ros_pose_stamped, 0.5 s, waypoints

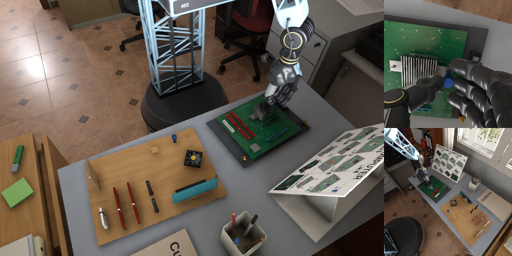R 661 90 822, 0 1 -100, -17 99 1, 13, tips 0 -18 175, 30 11 176, 0 18 179, -30 11 176. Camera 1147 -508 1552, -55 27 -79, 45 89 -1
pose: {position: {x: 0.6615, y: 0.0895, z: 0.8220}, orientation: {x: 0.084, y: -0.996, z: -0.003, w: 0.000}}
gripper: {position: 0.0131}
thumb: {thumb_x: 0.0000, thumb_y: -0.0183, thumb_z: 0.1750}
index: {index_x: 0.0303, index_y: 0.0113, index_z: 0.1759}
middle: {middle_x: 0.0000, middle_y: 0.0181, middle_z: 0.1786}
ring: {ring_x: -0.0303, ring_y: 0.0108, ring_z: 0.1760}

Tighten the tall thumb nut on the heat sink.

pose: {position: {x: 0.6619, y: 0.0902, z: 0.8216}, orientation: {x: -0.308, y: -0.951, z: -0.002, w: 0.001}}
gripper: {position: 0.0003}
thumb: {thumb_x: 0.0000, thumb_y: -0.0109, thumb_z: 0.1721}
index: {index_x: 0.0303, index_y: 0.0119, index_z: 0.1759}
middle: {middle_x: 0.0000, middle_y: 0.0094, middle_z: 0.1756}
ring: {ring_x: -0.0303, ring_y: 0.0114, ring_z: 0.1760}
